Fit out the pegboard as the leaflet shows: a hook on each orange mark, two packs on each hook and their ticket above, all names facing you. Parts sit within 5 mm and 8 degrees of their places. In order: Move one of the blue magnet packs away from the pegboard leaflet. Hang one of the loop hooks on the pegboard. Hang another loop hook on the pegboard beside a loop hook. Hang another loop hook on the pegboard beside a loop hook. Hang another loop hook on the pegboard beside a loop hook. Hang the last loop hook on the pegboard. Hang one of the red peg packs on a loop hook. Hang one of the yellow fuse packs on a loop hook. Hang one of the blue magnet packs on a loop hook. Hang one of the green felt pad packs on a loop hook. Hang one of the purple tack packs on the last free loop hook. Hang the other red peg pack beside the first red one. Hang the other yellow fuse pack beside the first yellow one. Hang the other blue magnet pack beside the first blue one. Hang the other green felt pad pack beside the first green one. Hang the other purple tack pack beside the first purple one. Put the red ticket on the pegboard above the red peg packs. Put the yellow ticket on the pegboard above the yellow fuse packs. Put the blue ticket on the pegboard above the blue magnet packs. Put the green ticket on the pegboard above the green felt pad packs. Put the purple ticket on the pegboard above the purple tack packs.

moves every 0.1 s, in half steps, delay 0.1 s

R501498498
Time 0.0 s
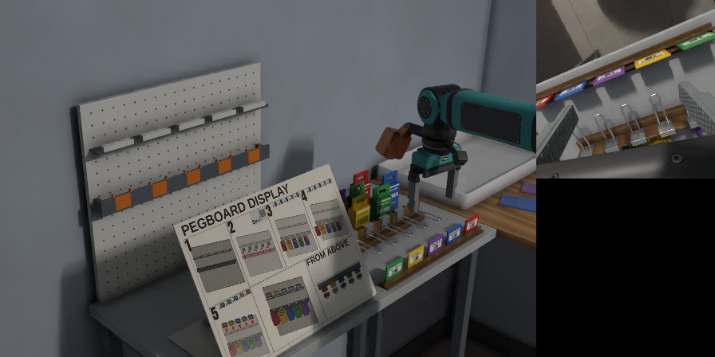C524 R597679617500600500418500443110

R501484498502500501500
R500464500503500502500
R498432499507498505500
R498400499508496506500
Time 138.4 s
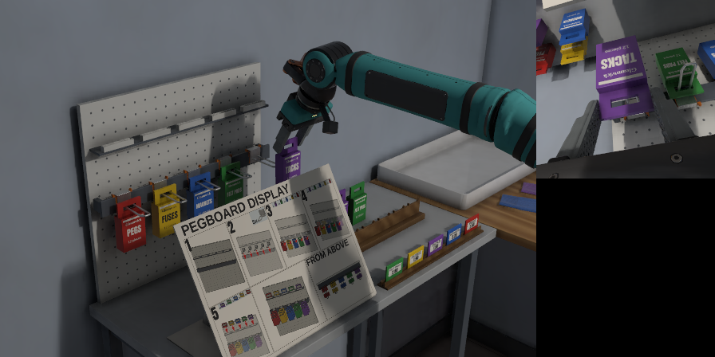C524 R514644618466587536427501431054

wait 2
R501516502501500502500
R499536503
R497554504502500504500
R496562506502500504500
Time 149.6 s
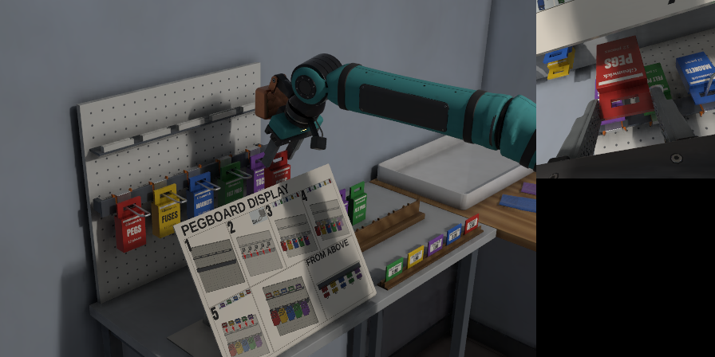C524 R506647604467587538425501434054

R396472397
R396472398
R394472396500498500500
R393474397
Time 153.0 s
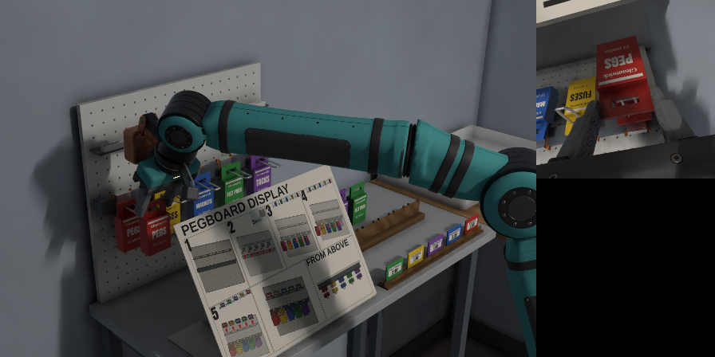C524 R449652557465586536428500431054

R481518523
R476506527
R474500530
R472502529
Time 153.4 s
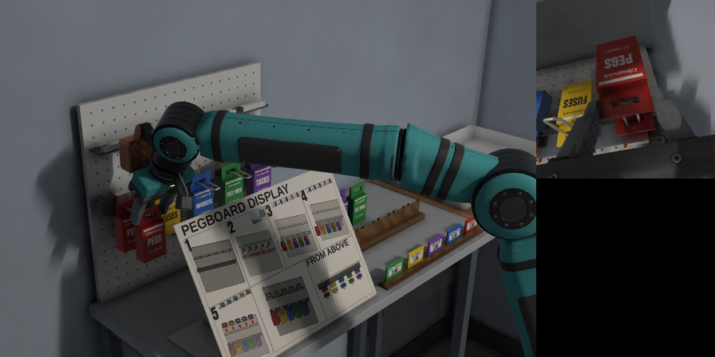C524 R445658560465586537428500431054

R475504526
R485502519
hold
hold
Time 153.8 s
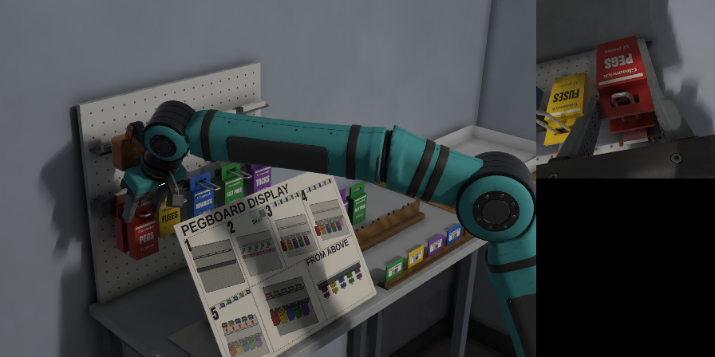C524 R441659564465586537428500431054

hold
hold
R503496500501500501519
hold
hold
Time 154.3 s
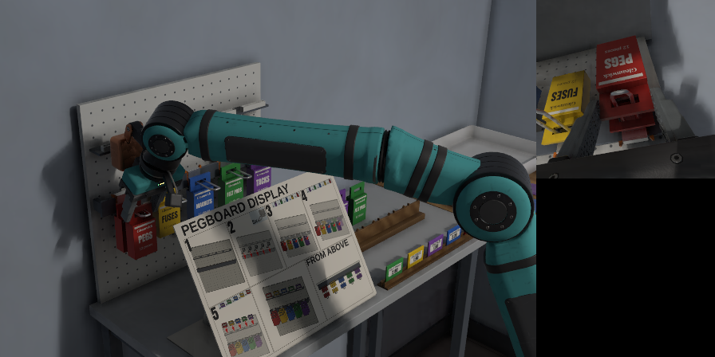C524 R440659565465586537428500431061

hold
R507488496
R514472488
R525454483
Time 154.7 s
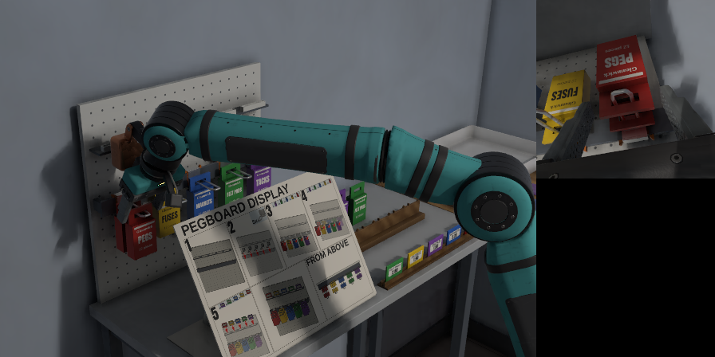C524 R441659565465586537428500431073

R539438482
R558438495
R582446518
R603462544
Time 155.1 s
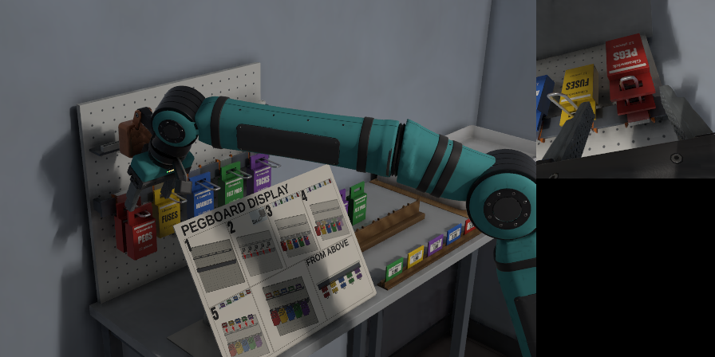C524 R446650563464586537428500431073

R613482565
R617496577
R616506584
R617510589499500499500
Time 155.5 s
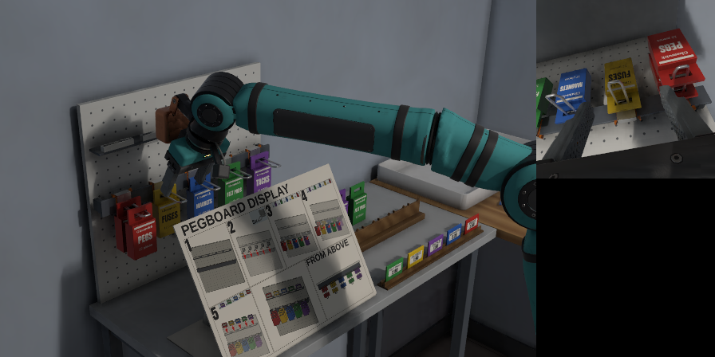C524 R463648573464586537428500431073

R617514589
R616516590
R616518590500502500500
R614518592
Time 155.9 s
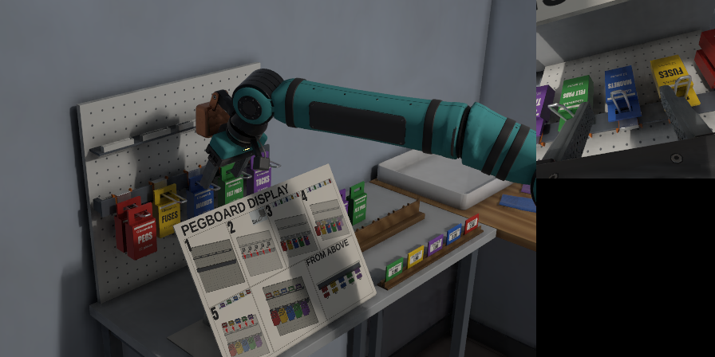C524 R481650587465586536428500430073

R614518592
R615520591
R613520590
R612522591
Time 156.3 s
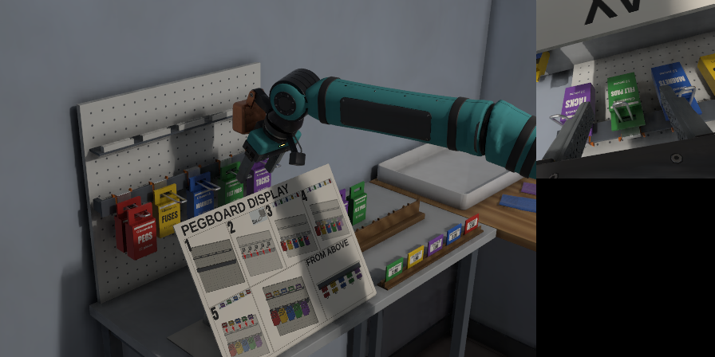C524 R499654602465586537428500431073

R612522594
R609524597
R607528600
R597534601
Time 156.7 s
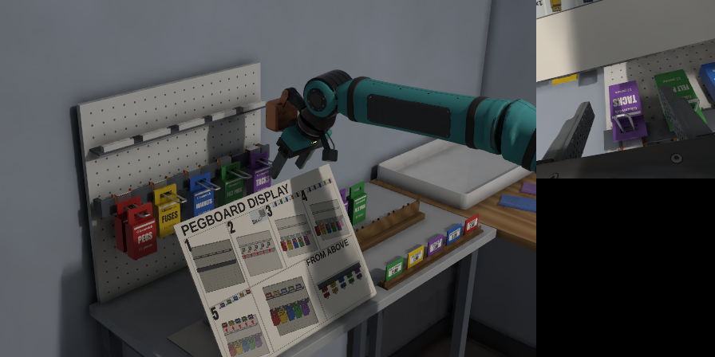C524 R514657615464586536428500431073

R584542606
R561556606
R532570605
R508580596
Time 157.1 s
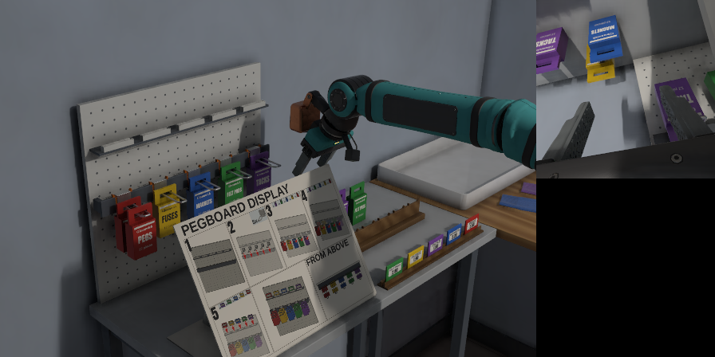C524 R528665633465586536428499431073

R495582581
R493572562
R498556542500500500500
R502538527
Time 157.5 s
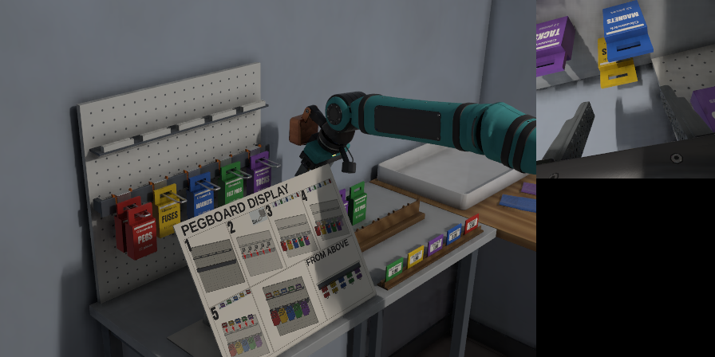C524 R527678646465586536428500431073

hold
R503508506
hold
hold
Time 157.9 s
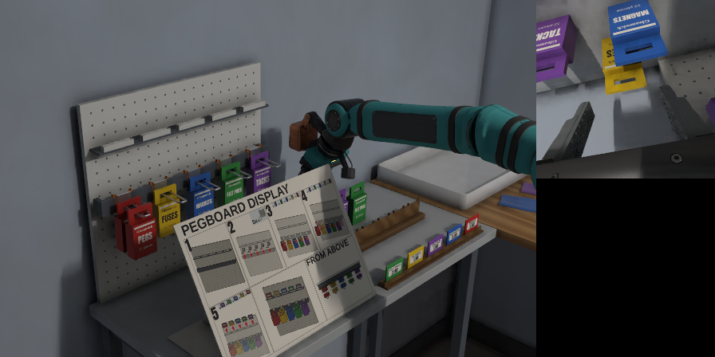C524 R528682649465586536428500431073

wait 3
R500498497
hold
hold
R500498497
hold
hold
R494512506
R489530512500502500500
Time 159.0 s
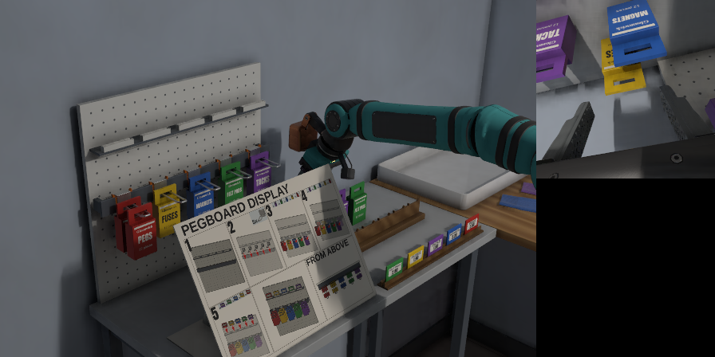C524 R527682648465586536428500431073

R482550519
R479558522
R481552520
R485542516
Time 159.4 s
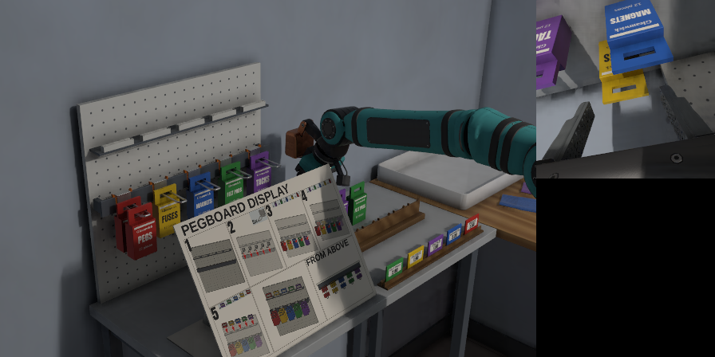C524 R525688651465586536427500432073

R490524510
hold
hold
hold
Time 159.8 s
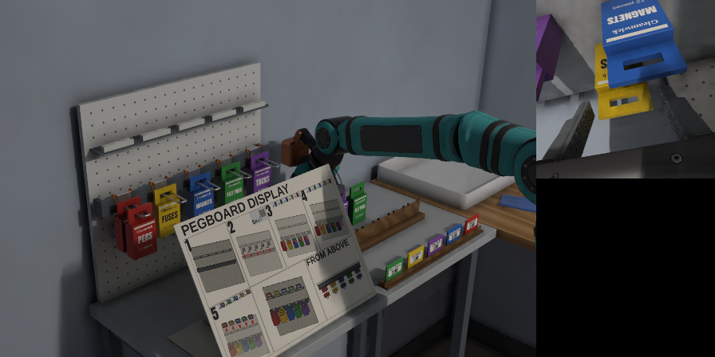C524 R523694653465586537427500432073

hold
R501498499500500500475
hold
hold
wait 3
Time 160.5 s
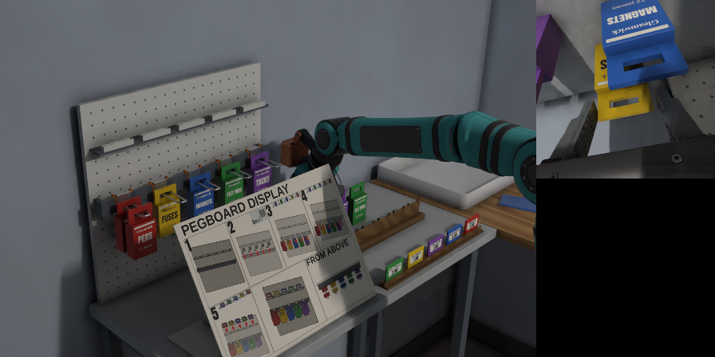C524 R523694653465586536427500432054

R501494499
R501476499500500500491
R501454499
R499420499
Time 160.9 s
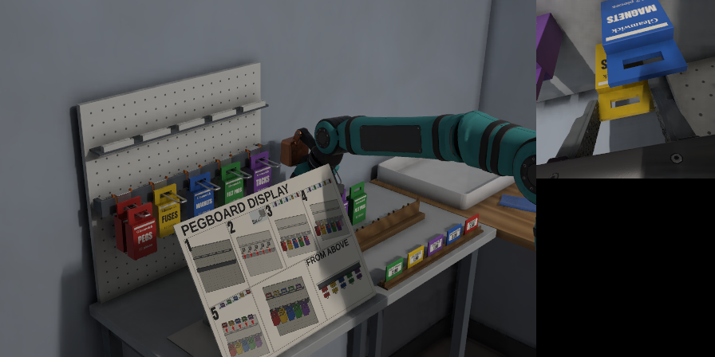C524 R523693653465586536427500432055

R496392496
R495372485
R499364469
R507370443
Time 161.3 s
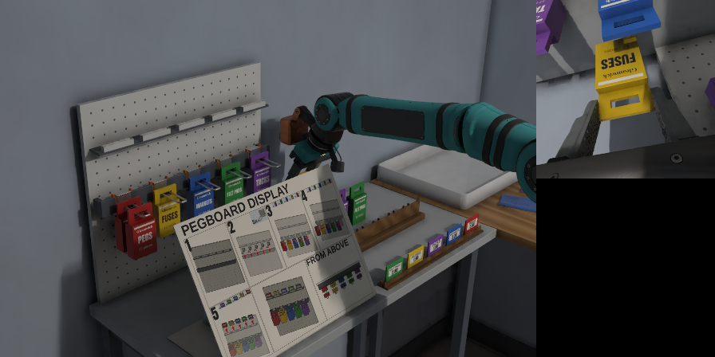C524 R522677652465587536427500432054

R515384420
R517402398
R515420382
R500436374
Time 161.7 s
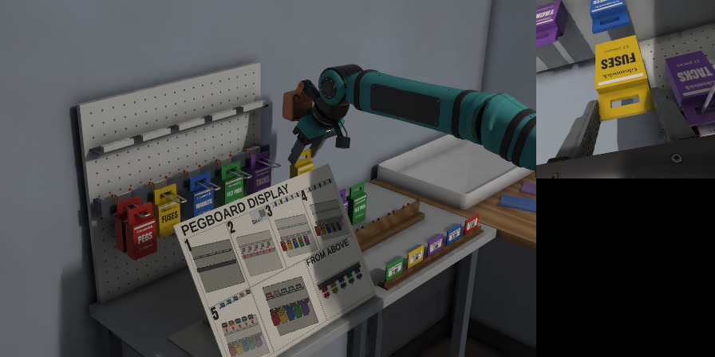C524 R524659640465586537427500432054

R482446370
R459452374
R438458379
R423460386
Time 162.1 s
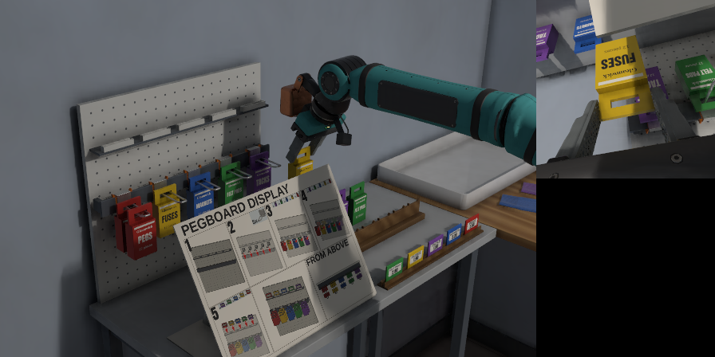C524 R522652623465586537427500432054

R412462392500498500500
R405464397
R399464400
R398466401
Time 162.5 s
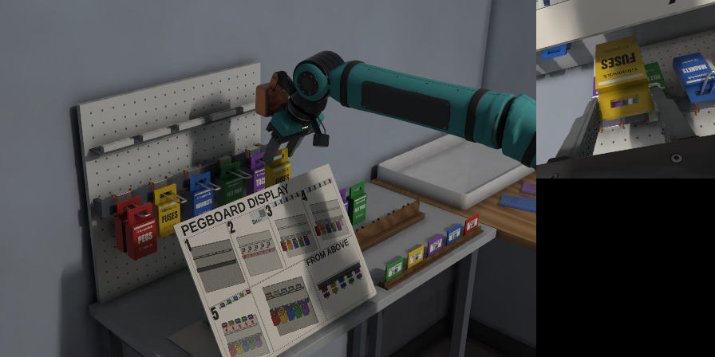C524 R506645604466586537427500431054

R396468404
R394470405
R393474407
R390482409
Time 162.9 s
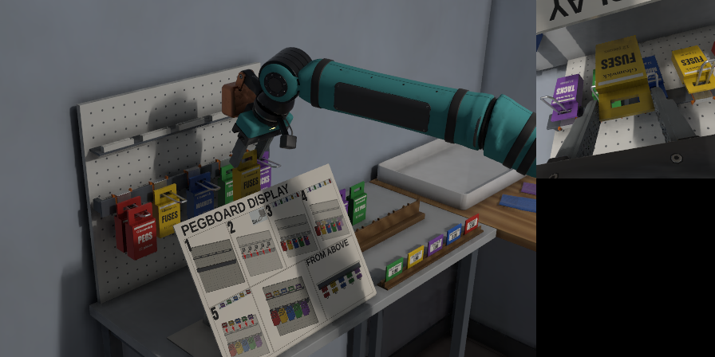C524 R490641589466586537427501431054

R390492415
R399506429
R412520444
R435526461
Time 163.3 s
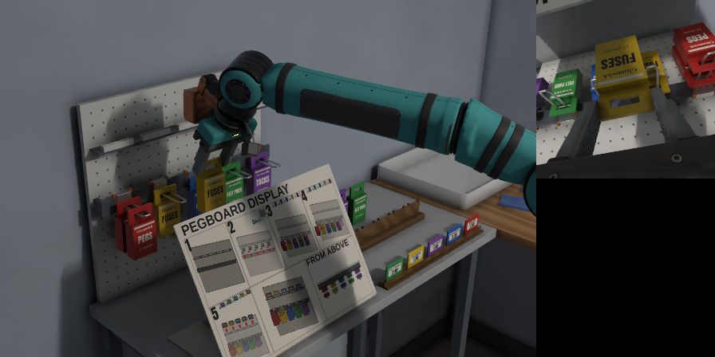C524 R473640576466586537427501431054

R457528473
R478518485
R491508492
R498502496499498499500
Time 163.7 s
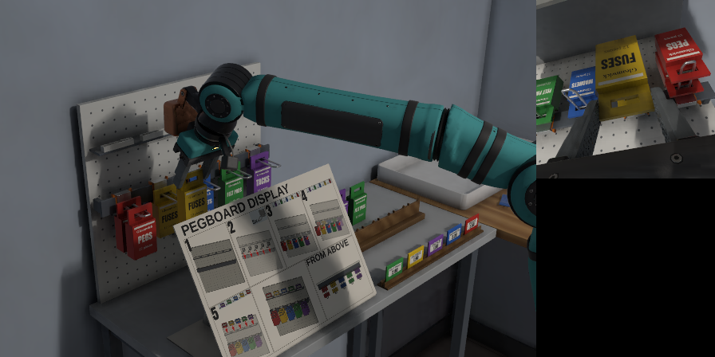C524 R465644572465586537427500431054

hold
hold
R503496500500500500500
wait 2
R504496501
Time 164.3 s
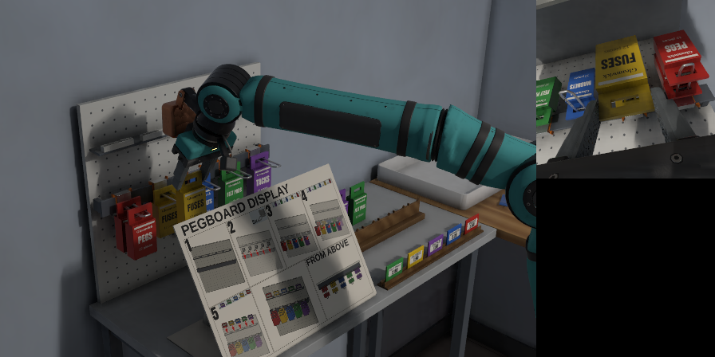C524 R465645572466587536428500431054

hold
hold
R504512501
R503530503
R503548503
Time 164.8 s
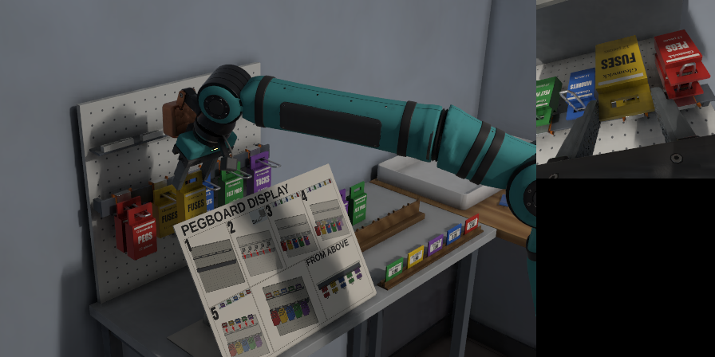C524 R465646572466587536428500431054

R501556504499500501500
R496554507
R492548514
R485534519
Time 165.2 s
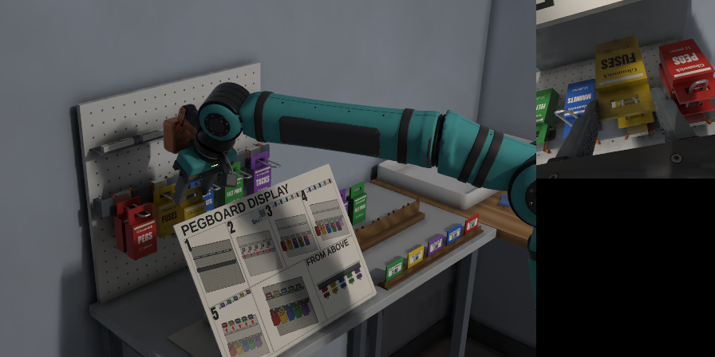C524 R464654573465587536428500431054

R481520523
R476506527
R474502530
R475502532501500501500
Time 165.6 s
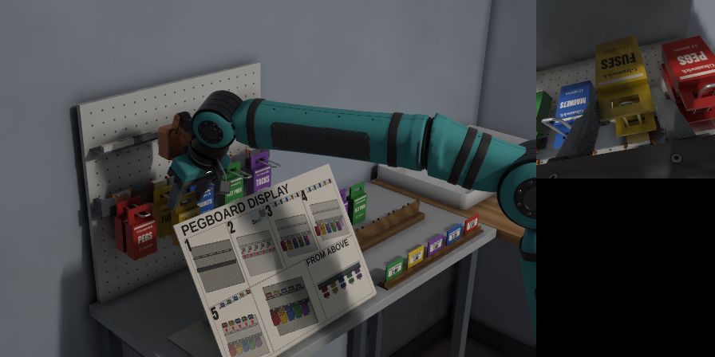C524 R461658577465587535428500431054

R476502527
R485502519
hold
hold
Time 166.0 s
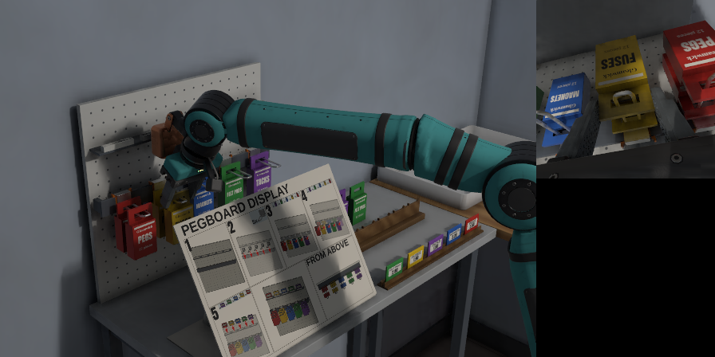C524 R457659581465587536428500431054

hold
hold
R503498500500500500518
hold
hold
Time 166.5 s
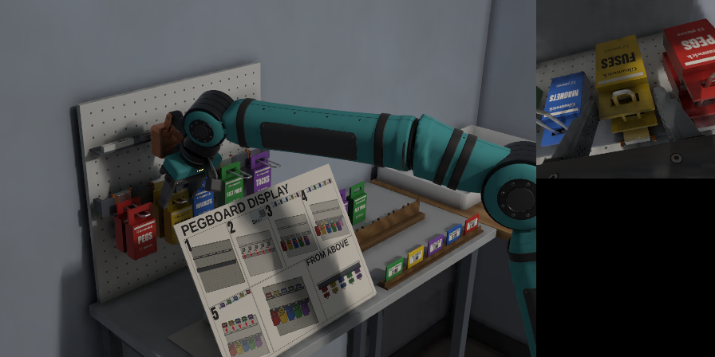C524 R457659581465586536428500431071

hold
R507486496
R514470488
R527450484
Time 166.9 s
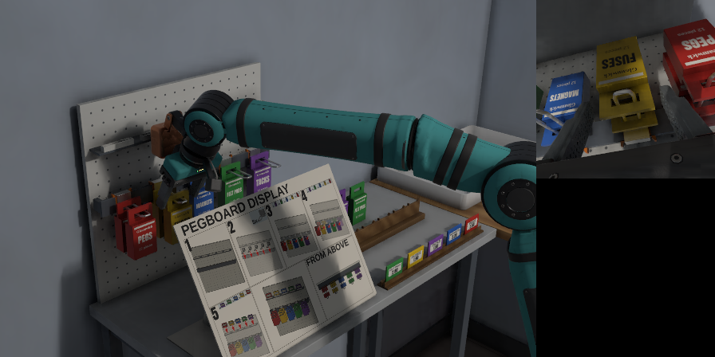C524 R457659581465587536428500431072

R542436482
R564436497
R590450522
R608472549
